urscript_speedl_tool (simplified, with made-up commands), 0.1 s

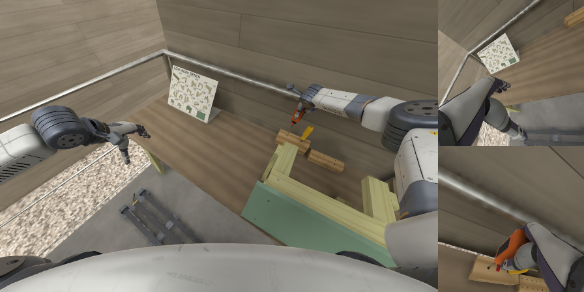R 433 519 629, -1 99 16, 72 -10 69, 37, tips 12 16 128, 21 69 128, -3 69 135, -10 43 56, -22 41 51. L -291 417 319, 0 100 0, -25 0 -97, 96, tips 15 13 123, 21 -106 124, 4 -106 126, -12 -107 121, -28 -105 102. Base. Head 0 52. Camera 764, 0 79 62, 100 0 0

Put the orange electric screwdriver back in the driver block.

right: speedl(in_tool([-0.010, -0.005, 0.059, 0.00, 0.00, 0.00]), a=5)
right: rq_move(196)
right: set_thumb([0.000, 0.000, 0.000])
right: set_index([0.000, 0.000, 0.000])
right: set_middle([0.000, 0.000, 0.000])
right: set_ring([0.000, 0.000, 0.000])
right: set_little([0.000, 0.000, 0.000])
left: speedl(in_tool([0.000, 0.000, 0.000, 0.00, 0.00, 0.00]), a=5)
left: rq_move(0)
left: set_thumb([0.000, 0.000, 0.000])
left: set_index([0.000, 0.000, 0.000])
left: set_middle([0.000, 0.000, 0.000])
left: set_ring([0.000, 0.000, 0.000])
left: set_little([0.000, 0.000, 0.000])
set_base([0.000, 0.000, 0.00])
set_head([0.00, 0.00])
